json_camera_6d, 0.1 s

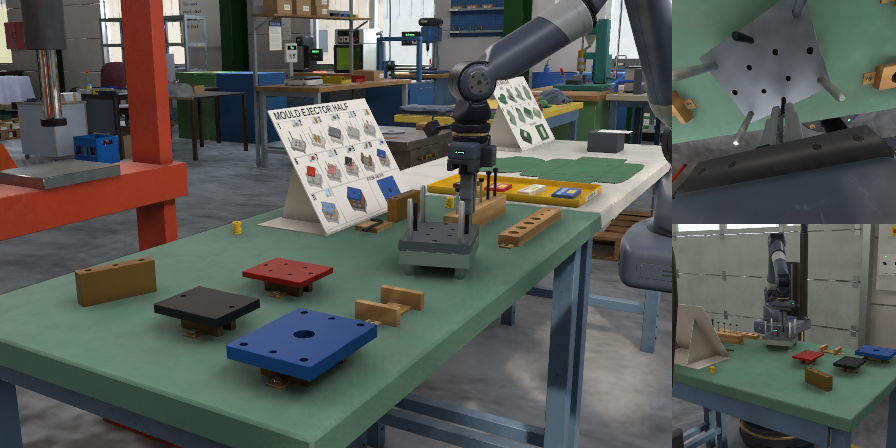R 239 -31 1343, 1 97 23, 45 -21 87, 7. Base. Camera 1252, -1 -97 -23
{"arm": {"position": [0.239, -0.031, 1.343], "rotation": [-0.892, -0.095, 0.442, 0.452, -0.211, 0.867], "gripper": 0.007}, "base": [0.000, 0.000, 0.000]}

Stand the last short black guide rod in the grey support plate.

{"arm": {"position": [0.239, -0.031, 1.342], "rotation": [-0.892, -0.095, 0.441, 0.451, -0.211, 0.867], "gripper": 0.021}, "base": [0.000, 0.000, 0.000]}
